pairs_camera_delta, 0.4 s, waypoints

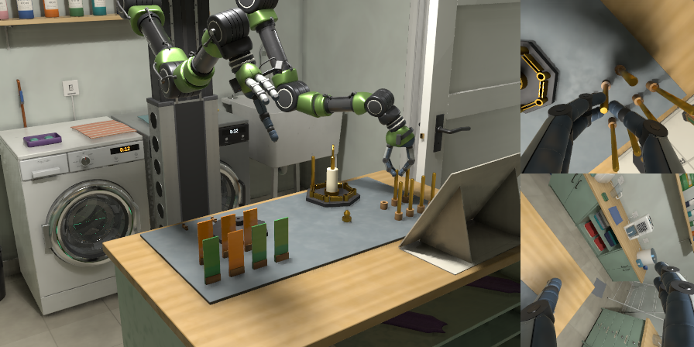R 25 -123 1223, 41 78 -47, -8 -48 -87, 126, tips 0 -75 146, 12 74 147, -12 74 147. L 452 -8 1833, 2 95 32, 93 10 -35, 4, tips 0 10 146, 12 -11 147, -12 -11 147. Base. Camera 1573, -2 -95 -32

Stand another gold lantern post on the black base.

R: position x=+0 y=+0 z=+0 rotation rx=+0.0 ry=+0.0 rz=+0.1 index index_x=+0 index_y=+0 index_z=+0 middle middle_x=+0 middle_y=+0 middle_z=+0 | L: position x=+2 y=-21 z=-8 grip=-4 thumb thumb_x=+0 thumb_y=-5 thumb_z=-2 index index_x=+0 index_y=+4 index_z=-1 middle middle_x=+0 middle_y=+5 middle_z=-1 | base forward=+0 left=+0 turn_left=+0.0
